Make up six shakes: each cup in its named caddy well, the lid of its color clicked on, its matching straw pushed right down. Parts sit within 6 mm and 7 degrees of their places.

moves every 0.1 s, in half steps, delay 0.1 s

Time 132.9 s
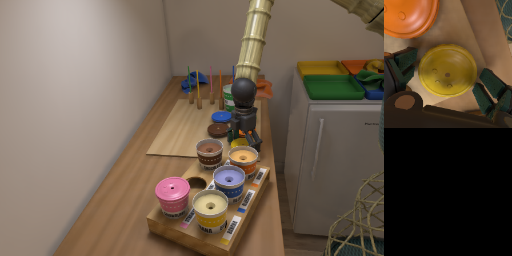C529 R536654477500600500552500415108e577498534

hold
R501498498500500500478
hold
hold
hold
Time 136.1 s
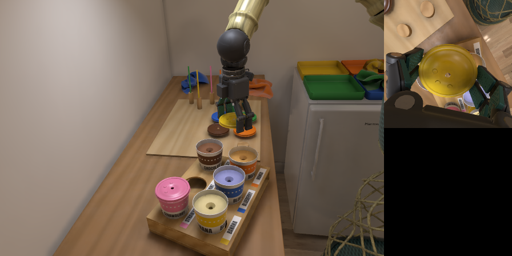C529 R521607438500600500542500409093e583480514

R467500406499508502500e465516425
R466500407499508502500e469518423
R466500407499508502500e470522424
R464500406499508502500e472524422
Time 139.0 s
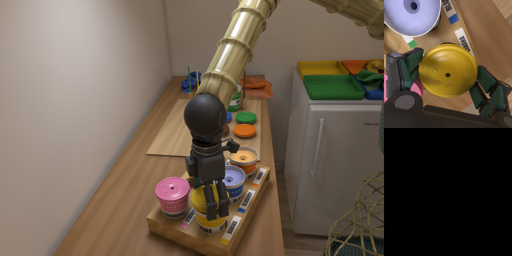C529 R500625379500600500526500403093e561508463

Re494510508
R500500500
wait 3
R500504500
R500506500
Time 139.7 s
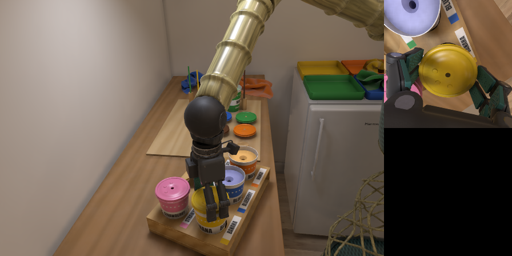C529 R500625379500600500525500403093e560509464

R500506500
R500506500
R500506500
R500508500
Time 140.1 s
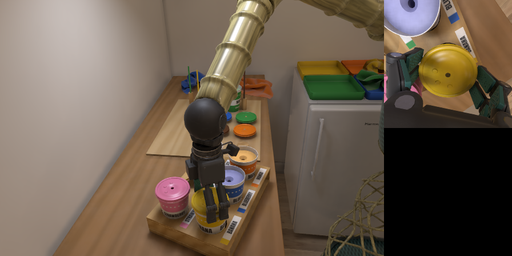C529 R499627379500600500525500403093e560510464

R500506500
R503506500
R503506500
R501508498
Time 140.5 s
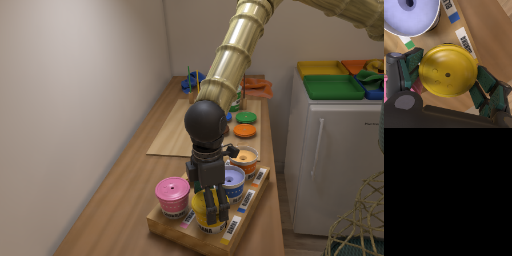C529 R499628379500600500525500403093e560510464

R501510498
R500500500500500500500
hold
hold
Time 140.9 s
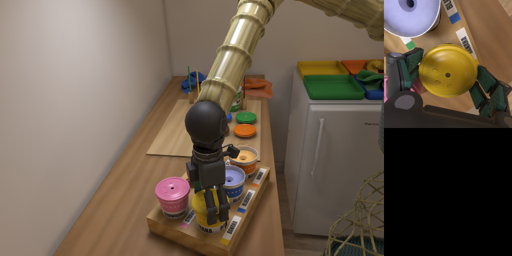C529 R499628379500600501525501403093e560510463

R501500498
hold
hold
R500498497496500499500
R500494497
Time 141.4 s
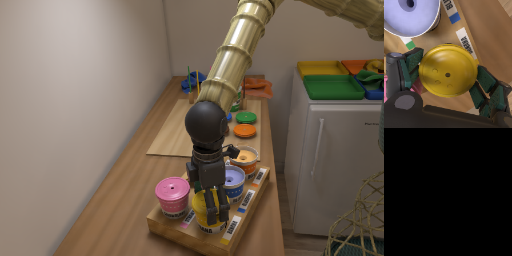C529 R500628379500600501526501403093e560510463

hold
hold
hold
hold
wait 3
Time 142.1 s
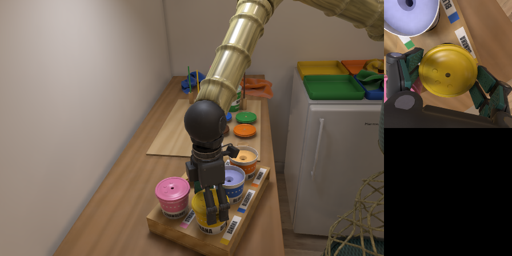C529 R499628379500600500525500403093e560510464

R502500501
R502502501
R500502500
R500502500500500500514
R500502500500500500513
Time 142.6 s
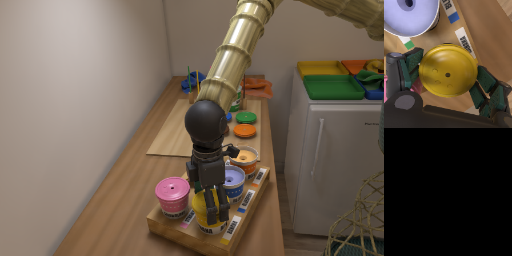C529 R500628379500600500525500403097e560510464

hold
hold
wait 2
R500494500
R500486500
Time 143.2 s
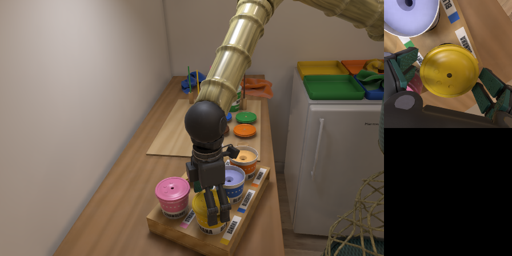C529 R500628379500600500525500403106e560510464

R502472501
R501462506
R502454517
R504452534501498498500e510470536
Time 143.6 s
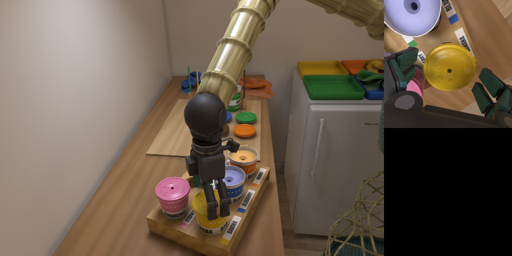C529 R500622380500600500525500403106e562505466

R507462556501496498500e510470556
R507474576500494500500e510468569
R510488589500494500500e512472575
R510496594500494500500e513476578
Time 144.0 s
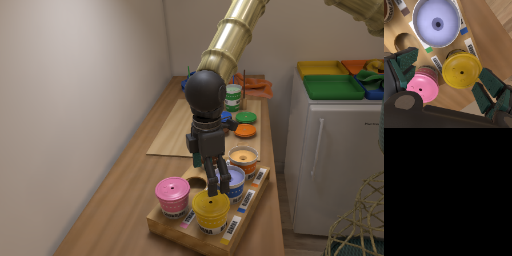C529 R501614393500600500529500404106e565498480

R512500595501494498500e513480578
R512500595501494498505e516482578
R512500595501494498500e518486578
R512498595501494498500e520486576
